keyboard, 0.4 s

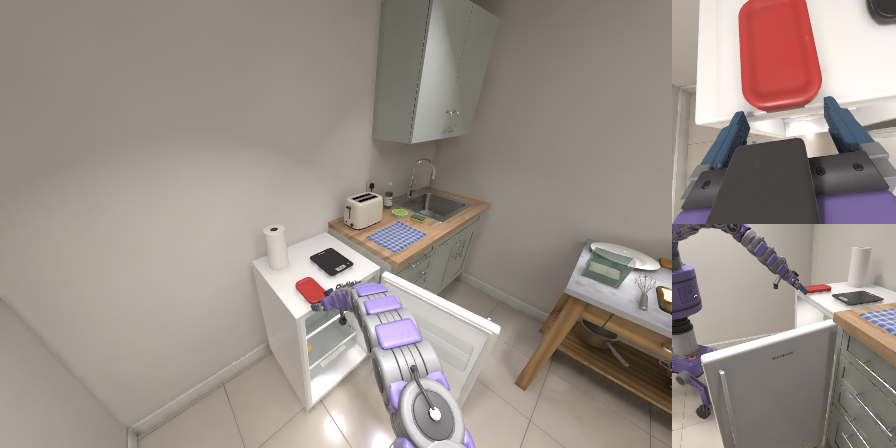R -58 786 731, -46 70 55, 77 0 64, 94. Base. Camera 1144, 0 47 88, 100 0 0

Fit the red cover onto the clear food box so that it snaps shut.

> a4 f2 w4
